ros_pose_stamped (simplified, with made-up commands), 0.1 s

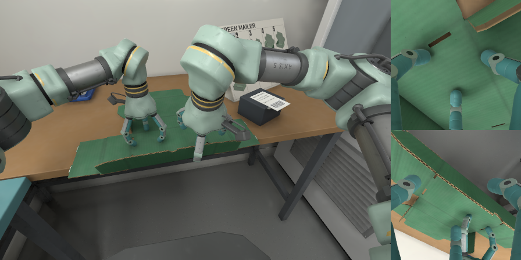R 459 -88 90, 35 -1 -94, -19 98 -9, 96, tips 0 -58 147, 44 28 147, -50 29 147. L 580 64 17, -1 0 -100, 100 6 -1, 74, tips 0 45 147, 39 -23 146, -39 -22 147. Base. Camera 109 -14 401, 77 -13 -62, -17 -99 0
right_pose: {position: {x: 0.4589, y: -0.0885, z: 0.0896}, orientation: {x: -0.104, y: 0.978, z: -0.026, w: 0.177}}
right_gripper: {position: 0.0961}
right_thumb: {thumb_x: 0.0000, thumb_y: -0.0576, thumb_z: 0.1470}
right_index: {index_x: 0.0444, index_y: 0.0284, index_z: 0.1473}
right_middle: {middle_x: -0.0500, middle_y: 0.0290, middle_z: 0.1471}
left_pose: {position: {x: 0.5799, y: 0.0642, z: 0.0174}, orientation: {x: -0.684, y: -0.730, z: 0.003, w: 0.002}}
left_gripper: {position: 0.0738}
left_thumb: {thumb_x: 0.0000, thumb_y: 0.0448, thumb_z: 0.1466}
left_index: {index_x: 0.0391, index_y: -0.0226, index_z: 0.1464}
left_middle: {middle_x: -0.0388, middle_y: -0.0222, middle_z: 0.1466}
base: {forward: 0.0000, left: 0.0000, turn_left: 0.000}

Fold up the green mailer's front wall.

right_pose: {position: {x: 0.4086, y: -0.1221, z: 0.0944}, orientation: {x: -0.314, y: 0.937, z: -0.034, w: 0.148}}
right_gripper: {position: 0.1001}
right_thumb: {thumb_x: 0.0000, thumb_y: -0.0579, thumb_z: 0.1469}
right_index: {index_x: 0.0496, index_y: 0.0292, index_z: 0.1472}
right_middle: {middle_x: -0.0504, middle_y: 0.0291, middle_z: 0.1470}
left_pose: {position: {x: 0.5791, y: 0.0645, z: 0.0048}, orientation: {x: -0.684, y: -0.729, z: 0.001, w: 0.001}}
left_gripper: {position: 0.0760}
left_thumb: {thumb_x: 0.0000, thumb_y: 0.0452, thumb_z: 0.1467}
left_index: {index_x: 0.0382, index_y: -0.0243, index_z: 0.1479}
left_middle: {middle_x: -0.0397, middle_y: -0.0254, middle_z: 0.1478}
base: {forward: -0.0002, left: 0.0000, turn_left: 0.000}
